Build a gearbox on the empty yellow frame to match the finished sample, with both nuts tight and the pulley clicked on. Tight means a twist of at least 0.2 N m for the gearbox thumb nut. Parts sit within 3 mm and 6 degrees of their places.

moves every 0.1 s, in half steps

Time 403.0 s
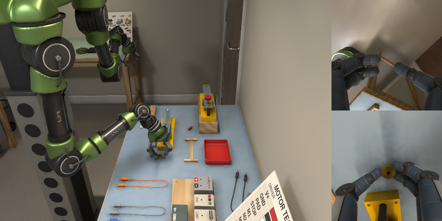C531 R486705502499600501401499511018t500483645i512517646m488518647e406659446 L435675698500600500589500546022t500520630i512481630m488481631e421649608

R499490497
R498486499i500496499
R498480499
R498478499m500493498
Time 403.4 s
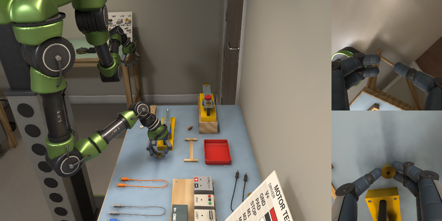C531 R486703502499600501401499511018t500483645i512517646m488518647e406659446 L435675698500600500589500546022t500520630i512481630m488481631e421649608

R499476497
R499476497t500507498
R498480499
R498488499
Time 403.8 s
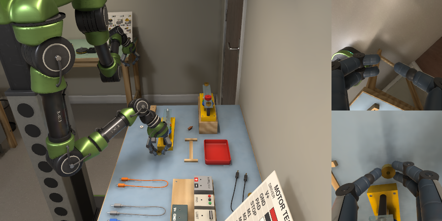C531 R486699502499600501401499511018t500483645i512517646m488518647e406659446 L435675698500600500589500546022t500520630i512481630m488481631e421649608

Ri500495499
hold
hold
R499490497
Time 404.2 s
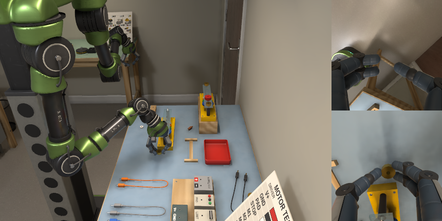C531 R486699502499600501401499511017t500483646i512517646m488518647e406659447 L435675698500600500589500546022t500520630i512481630m488481631e421649608

R501482498
R502470501
R502464501
R503456503502500501500
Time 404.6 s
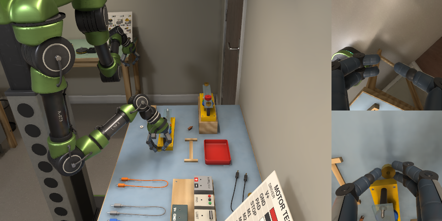C531 R487694503500600501401499511017t500483646i512517646m488518647e407660447 L435675698500600500589500546022t500520630i512481630m488481631e421649608

R503454503501500503500
R502456505
R503458508
R507462514
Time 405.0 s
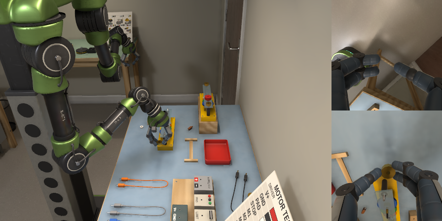C531 R487686504499600501401498510017t500483646i512517646m488518647e410660450 L435675698500600500589500546022t500520630i512481630m488481631e421649608

R509466519501500503500
R514472528
R515478531
R517480536
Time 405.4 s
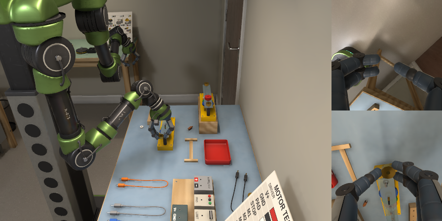C531 R490682509497600502401497510017t500483646i512517646m488518647e415660455 L435675698500600500589500546022t500520630i512481630m488481631e421649608

R515482535502500501500
R513488539
R511492540
R506500536
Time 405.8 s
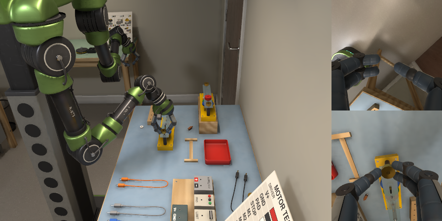C531 R492680516497600502401497510017t500483646i512517646m488518647e421660460 L435675698500600500589500546022t500520630i512481630m488481631e421649608

R502504529
R500508520
R501508512
R500506504
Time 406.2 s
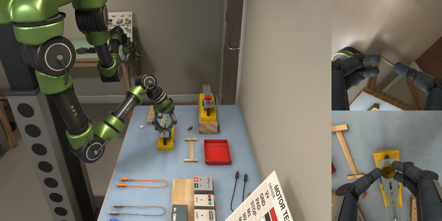C531 R493681520497600502401497510017t500483646i512517646m488518647e422659463 L435675698500600500589500546022t500520630i512481630m488481631e421649608

hold
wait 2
R499502497
hold
R499504497
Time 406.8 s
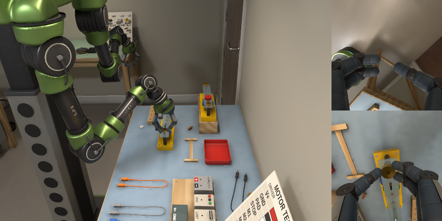C531 R493682520497600502401497510017t500483646i512517646m488518647e422659462 L435675698500600500589500546022t500520630i512481630m488481631e421649608

R499504497
R499504497
R498504499
R498504499
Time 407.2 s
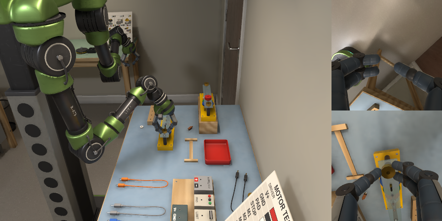C531 R493683520497600502401497511017t500483646i512517646m488518647e422659462 L435675698500600500589500546022t500520630i512481630m488481631e421649608

Ri500494498
R498502499
R499502497
R499502497
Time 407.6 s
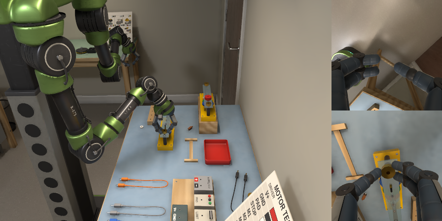C531 R493683520497600502401497510017t500483646i512517646m488518647e422659462 L435675698500600500589500546022t500520630i512481630m488481631e421649608

R499502497
R498502499
hold
hold
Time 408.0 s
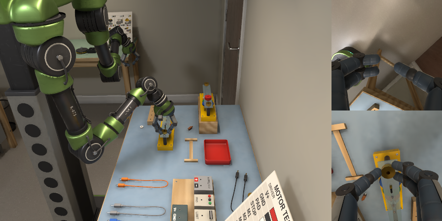C531 R493684520497600502401497510017t500483646i512517646m488518647e422659462 L435675698500600500589500546022t500520630i512481630m488481631e421649608

hold
hold
R498500499
hold
R498502499
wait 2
R497502497
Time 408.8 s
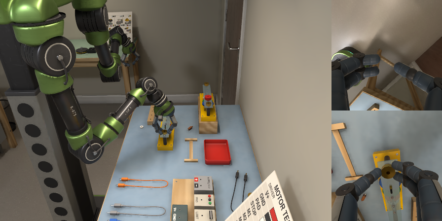C531 R493684520497600502401497510017t500483646i512517646m488518647e422659462 L435675698500600500589500546022t500520630i512481630m488481631e421649608

hold
R497502497
R498498499
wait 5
R499498497i500496499
hold
Rt500506498i500498499m500495498
hold
hold
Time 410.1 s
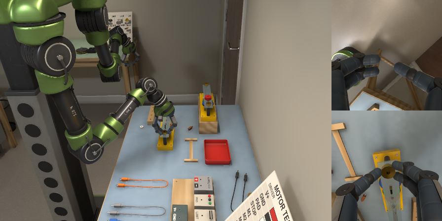C531 R493685520497600502401497510019t500482646i512518647m488519647e421659462 L435675698500600500589500546022t500520630i512481630m488481631e421649608

hold
hold
hold
Ri500497499m500494498
hold
hold
hold
Rt500507498i500496499m500493498
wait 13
Rt500504499i500498499m500496499
Rt500501500i500499500m500499500
Rt500498500i500502500m500502500
Rt500497500i500503500m500503500
Rt500497500i500504500m500503500
Ri500502500
Rt500498500m500500499
hold
hold
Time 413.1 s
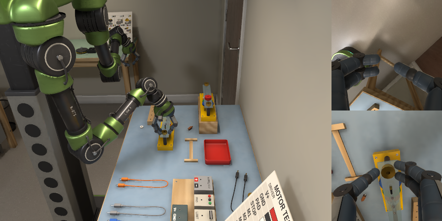C531 R493685520497600502401497510026t500478646i512521647m488521646e421659462 L435675698500600500589500546022t500520630i512481630m488481631e421649608

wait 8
R498500499500494500500
R498500499500480500500
R499500497501470498500
R499498497503470499500
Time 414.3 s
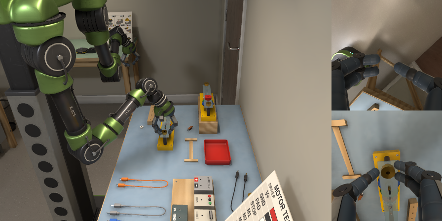C531 R493685520497600502400497504026t500478646i512521647m488521646e421659461 L435675698500600500589500546022t500520630i512481630m488481631e421649608

hold
R498498499
hold
hold
hold
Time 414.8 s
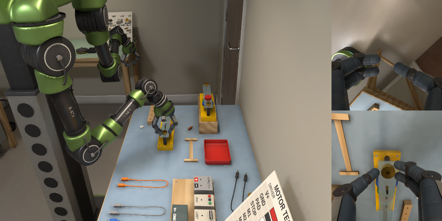C531 R493685520497600503400497493026t500478646i512521647m488521646e420660460 L435675698500600500589500546022t500520630i512481630m488481631e421649608

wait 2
Rt500506499i500495500m500496500
hold
Rt500506500i500495500m500496500
Rt500501500i500499500m500499500
Rt500503499i500497499m500498499
Rt500506497i500495498m500495498
hold
Rt500507497i500494498
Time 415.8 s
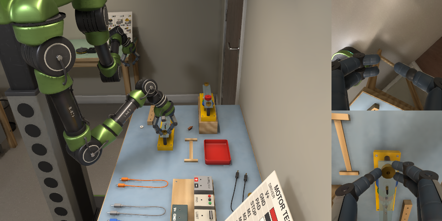C531 R493685520497600503400497493017t500483645i512517647m488518646e420660460 L435675698500600500589500546022t500520630i512481630m488481631e421649608

Rm500495499
Rt500506498
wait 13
R499500497500506500500
R499500497498518499500
R498500499498530499500
R498498499498536499500
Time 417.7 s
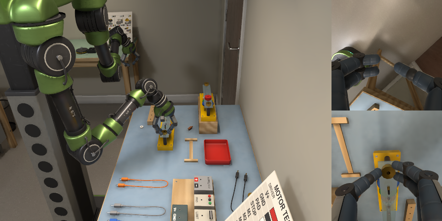C531 R493685520497600502400497502017t500483645i512517646m488518647e421659461 L435675698500600500589500546022t500520630i512481630m488481631e421649608

R498498499499538502500
R498500499499538502500
R498500499499538502500
R498498499498538499500
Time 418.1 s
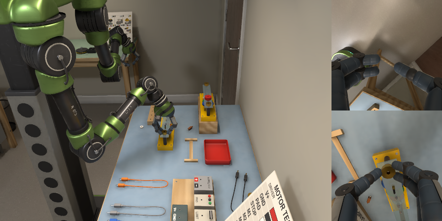C531 R493685520497600503403496525017t500483645i512517646m488518646e423659463 L435675698500600500589500546022t500520630i512481630m488481631e421649608

R498498499498538499500
R498498499498532499500
R498500499500520500500
hold
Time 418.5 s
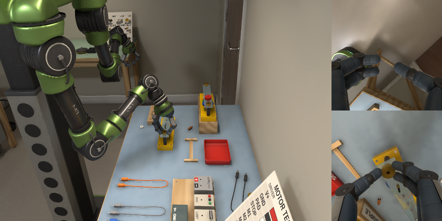C531 R493685520498600502410497543017t500483645i512517646m488518646e424659466 L435675698500600500589500546022t500520630i512481630m488481631e421649608

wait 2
Rt500505499i500496499m500496499
Rt500502500i500499500m500499500
Rt500499500i500501500m500501500
Rt500498500i500502500m500502500
Rt500498500i500503500m500503500
hold
Rm500501500
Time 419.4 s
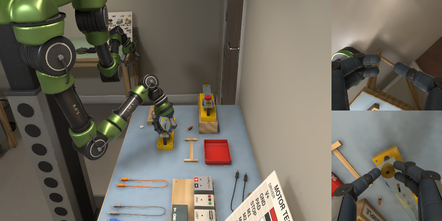C531 R493685520497600502410497544024t500480646i512521647m488521647e425659466 L435675698500600500589500546022t500520630i512481630m488481631e421649608

Rt500499500
Rt500498500
hold
hold
Rt500499500
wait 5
R499498497500490500500
R499498497501472498500
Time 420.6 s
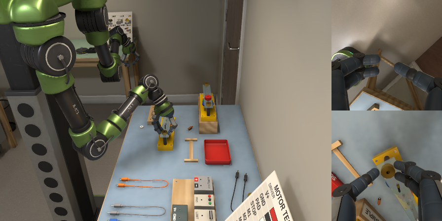C531 R493685520497600502409497541026t500478646i512521647m488521647e425659466 L435675698500600500589500546022t500520630i512481630m488481631e421649608

R499498497503454499500
R497500497503446499500
R499498497503442499500
R499500497503442499500
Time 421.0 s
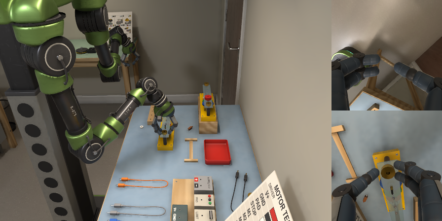C531 R493685520497600502401496510026t500478646i512521647m488521647e422659462 L435675698500600500589500546022t500520630i512481630m488481631e421649608

R498498499503452499500
hold
R498498499501488498500
hold
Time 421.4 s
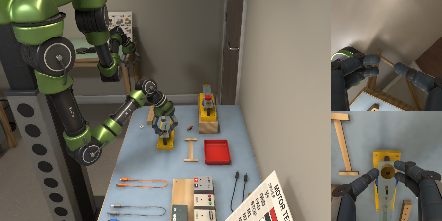C531 R493685520497600502400497493026t500478646i512521647m488521647e420660460 L435675698500600500589500546022t500520630i512481630m488481631e421649608

hold
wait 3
Rt500505500i500495500m500495500
hold
Rt500505500i500495500m500495500
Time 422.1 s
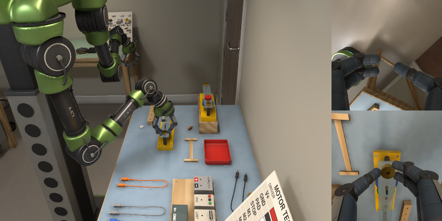C531 R493685520497600503400497493019t500482646i512517647m488518647e420660460 L435675698500600500589500546022t500520630i512481630m488481631e421649608

Rt500501500i500494500m500500499
Rt500503499i500497499m500497499
Rt500507497i500495498m500494498
Rt500505498i500497498m500495499
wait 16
R498500499500510500500
R498500499500530500500
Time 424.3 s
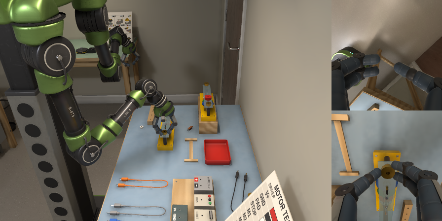C531 R493685520497600503400497496018t500482645i512517647m488518647e420660460 L435675698500600500589500546022t500520630i512481630m488481631e421649608

R498500499500546500500
R498500499497554501500
R500498500497558501500
R500498500497558501500i500496499
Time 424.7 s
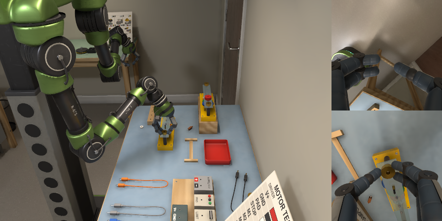C531 R493685520497600503404497528018t500482645i512517647m488518647e422659463 L435675698500600500589500546022t500520630i512481630m488481631e421649608

R500498500498548499500t500506498m500495498
Ri500495498
R500500500500512500500
hold
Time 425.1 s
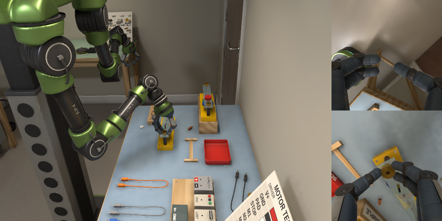C531 R493685520498600502410497544017t500483645i512517646m488518646e424659466 L435675698500600500589500546022t500520630i512481630m488481631e421649608

hold
R500498500
R498500499t500504499i500496499m500496499
Rt500501500i500499500m500499500
Rt500499500i500501500m500501500
Rt500498500i500502500m500502500
Rt500498500i500503500m500503500
Rt500498500
R499498497m500501500
Ri500501500
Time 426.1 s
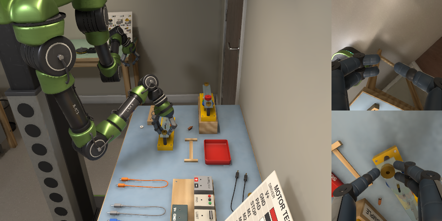C531 R493685520498600503410497544024t500479645i512520647m488521647e424659466 L435675698500600500589500546022t500520630i512481630m488481631e421649608

Rt500499500
hold
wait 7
R498500499500486500500
R498500499501462498500
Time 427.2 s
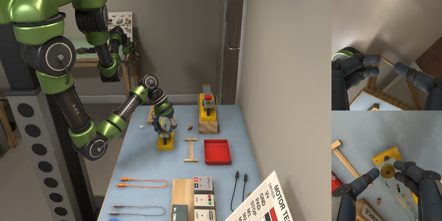C531 R493685520497600502408497540025t500478646i512520647m488521647e424659465 L435675698500600500589500546022t500520630i512481630m488481631e421649608

R499500497503440499500
R499498497503442499500
R499498497503462499500
hold
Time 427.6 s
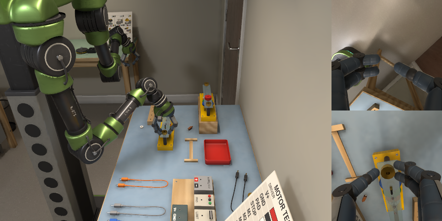C531 R493685520497600503401497511025t500478646i512520647m488521647e422659462 L435675698500600500589500546022t500520630i512481630m488481631e421649608

hold
R500498500
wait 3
R499500497t500505500i500495500m500495500
hold
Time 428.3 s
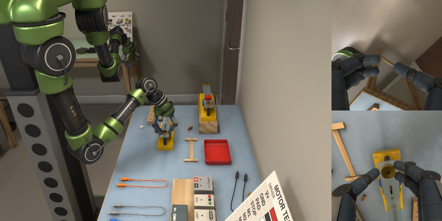C531 R493685520497600503401497510023t500479646i512520647m488520647e421659461 L435675698500600500589500546022t500520630i512481630m488481631e421649608

Rt500505500i500495500m500495500
Rt500501500i500499500m500498500
Rt500504498i500497498m500496498
Rt500507497i500494498m500494498
hold
Rm500494498
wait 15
R498498499500514500500
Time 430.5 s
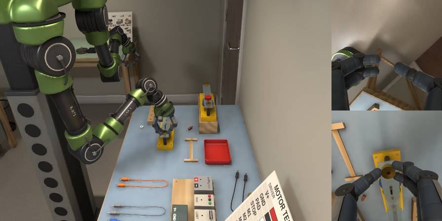C531 R493685520497600503401497510018t500483645i512517647m488518647e421659461 L435675698500600500589500546022t500520630i512481630m488481631e421649608

R498498499498538499500
R498498499497560501500
R498498499497560501500t500505499i500496499m500495499
Rt500506498i500495498
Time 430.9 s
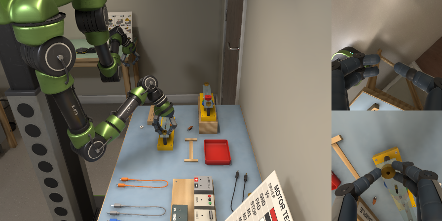C531 R493685520497600503407497537018t500483645i512517647m488518647e424659465 L435675698500600500589500546022t500520630i512481630m488481631e421649608

Rm500494498
R501500498500504500500m500495498
hold
Ri500496499m500496499
R498500499t500504499i500496499m500496499
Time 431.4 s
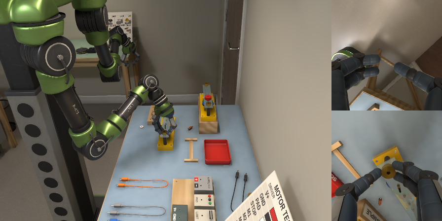C531 R493685520498600502410497544019t500482645i512518647m488518647e425659466 L435675698500600500589500546022t500520630i512481630m488481631e421649608

Rt500501500i500499500m500499500
Rt500499500i500501500m500501500
Rt500498500i500502500m500502500
Rt500497500i500503500m500503500
hold
R499498497m500501500
R499498497
Rt500499500
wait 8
R498500499500490500500
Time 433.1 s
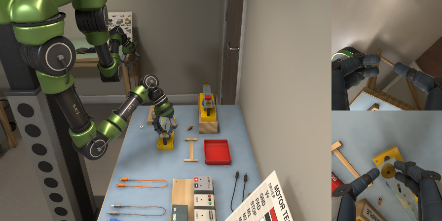C531 R493685520497600502410497544026t500478645i512521647m488521647e425659466 L435675698500600500589500546022t500520630i512481630m488481631e421649608

R498500499500470500500
R499498497503454499500
R497498497503446499500
R497498497503444497500
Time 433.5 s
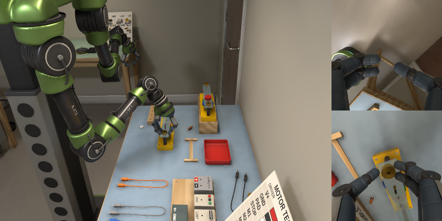C531 R493685520497600502403496523026t500478645i512521647m488521647e423659463 L435675698500600500589500546022t500520630i512481630m488481631e421649608

R498500499503442499500
R499500497503452499500
hold
R499498497501488498500
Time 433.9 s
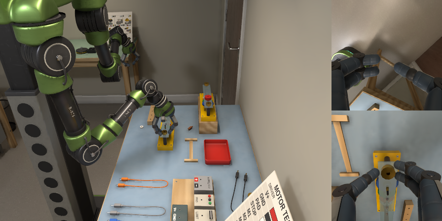C531 R493685520496600503400497494026t500478645i512521647m488521647e420660460 L435675698500600500589500546022t500520630i512481630m488481631e421649608

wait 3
R498500499
hold
hold
Rt500505500i500494500m500494500
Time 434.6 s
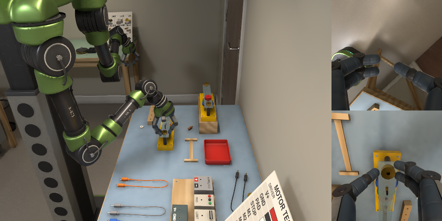C531 R493685520497600503400497493026t500478645i512521647m488521647e420660460 L435675698500600500589500546022t500520630i512481630m488481631e421649608

hold
Rt500505500i500494500m500494500
Rt500501500i500498499m500498499
Rt500504498i500496498m500496498
Rt500507497i500494497m500493497
hold
hold
Rt500504499i500497499m500495499
hold
hold
Ri500496499
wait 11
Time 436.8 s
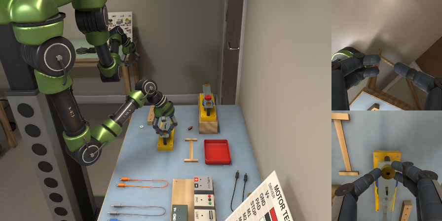C531 R493685520497600503400497493018t500482645i512517647m488518647e420660460 L435675698500600500589500546022t500520630i512481630m488481631e421649608

R499498497500510500500
R499498497500530500500
R498498499499546502500
R498498499497554501500
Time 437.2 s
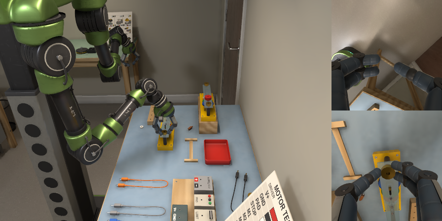C531 R493685520497600503401497511018t500482645i512516647m488518647e421659461 L435675698500600500589500546022t500520630i512481630m488481631e421649608

R498498499497556501500
R500498500497558501500t500505498
R500500500498548499500i500496499m500494498
R500498500498530499500t500506498i500495499m500493498
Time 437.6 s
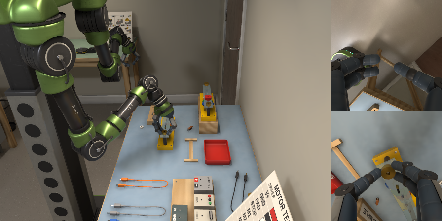C531 R493685520498600502409497541017t500483645i512516647m488518647e424659465 L435675698500600500589500546022t500520630i512481630m488481631e421649608

R500498500500512500500i500495498
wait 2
R498500499t500504499i500496499m500495499
Rt500501500i500499500m500498500
Rt500499500i500501500m500501500
Rt500498500i500502500m500502500
Rt500497500i500503500m500503500
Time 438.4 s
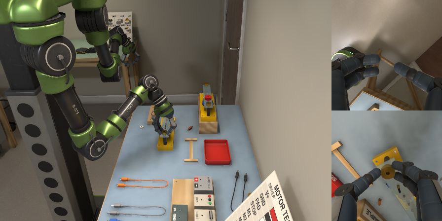C531 R493685520497600503410497544021t500481645i512518647m488519647e424659465 L435675698500600500589500546022t500520630i512481630m488481631e421649608

hold
R499498497i500502500
R499498497
Rm500501499
Ri500501500m500500499
hold
hold
Rt500499500
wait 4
R498500499500490500500
